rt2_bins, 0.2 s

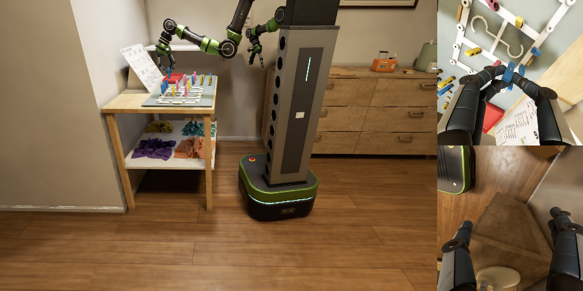R 618 0 868, 2 -6 -100, 94 35 0, 126, tips 0 -75 146, 12 74 147, -12 74 147. L 200 692 918, 2 -13 -99, -26 96 -13, 0, tips 0 8 144, 12 -14 147, -12 -4 145. Base. Camera -1268 636 1188, 87 -15 -48, -17 -99 0

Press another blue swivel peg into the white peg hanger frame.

0 128 128 128 128 128 128 0 128 128 128 128 128 128 128 128 128 95 147 126 128 128 130 255 128 128 128 128 128 128 128 128 128 128 128 128
